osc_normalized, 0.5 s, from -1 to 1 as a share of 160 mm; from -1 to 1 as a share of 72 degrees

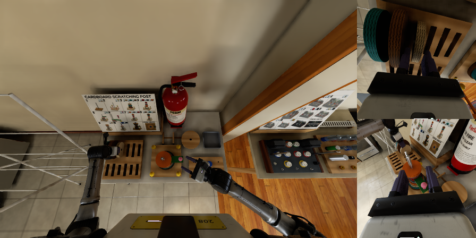R 225 -39 282, 43 85 -29, 89 -45 1, 42. L 308 423 93, 18 0 -98, 2 -100 0, 28. Base. Head 0 69. Camera 216 0 914, 36 0 -93, 0 -100 0

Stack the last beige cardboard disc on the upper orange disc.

[0.000, 0.000, 0.000, 0.000, 0.000, 0.000, 0.10, 0.022, 0.003, -0.142, 0.000, 0.000, 0.000, 0.39, 0.000, 0.000, 0.000, 0.000, 0.000]
